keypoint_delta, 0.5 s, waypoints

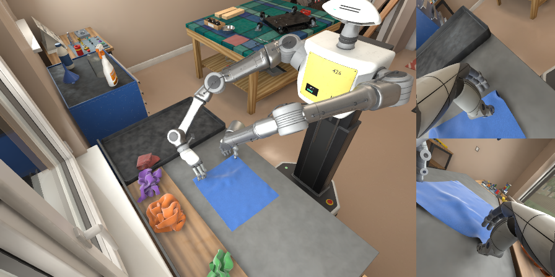R -114 1026 744, 18 95 -25, 56 -31 -77, 43, tips 14 21 134, 25 80 136, 7 81 135, -11 81 131. L 61 1026 869, 17 96 -23, 57 -29 -77, 44, tips 14 -21 134, 25 -81 136, 6 -80 135, -12 -80 131. Base. Camera 1061, -5 72 70, 100 7 0

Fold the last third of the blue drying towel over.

R518449463478500530486515520t500500500i499500500m500500500r500500500 L523450469480516527483498523t500500500i500500500m500499500r500500500 B500500500
